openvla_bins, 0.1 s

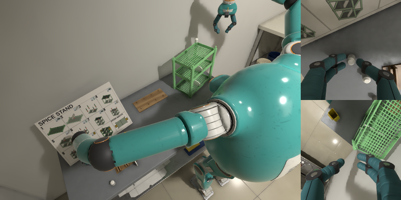R 409 -396 942, 12 64 76, -96 -13 26, 28, tips 0 -23 145, 12 22 146, -12 22 147. L -299 327 900, 2 66 75, 97 -18 13, 23, tips 0 21 145, 12 -19 147, -12 -19 147. Base. Camera 883, -12 -64 -76

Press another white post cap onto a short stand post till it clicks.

128 128 128 128 128 128 56 128 128 128 128 128 128 128 128 128 128 129 129 128 128 128 14 128 128 128 128 128 128 128 128 128 128 128 128
